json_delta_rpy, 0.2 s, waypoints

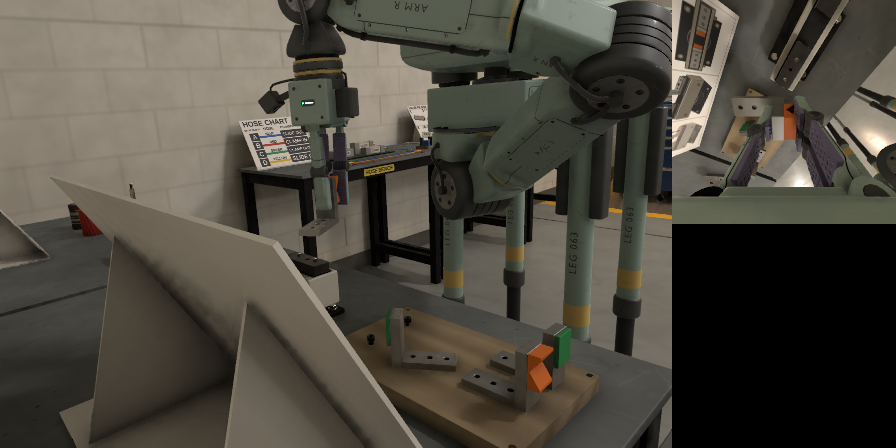R 553 9 199, 0 1 -100, -85 -53 0, 23. Base. Camera 934 523 315, -59 -77 -24, -78 62 -7

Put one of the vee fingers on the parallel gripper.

{"arm": {"position": {"x": 2.5, "y": -15.1, "z": 0.0}, "rotation": {"roll": -0.4, "pitch": 0.2, "yaw": 9.0}, "grip": 0.09}, "base": {"forward": -0.1, "left": 0.1, "turn_left": 0.0}}
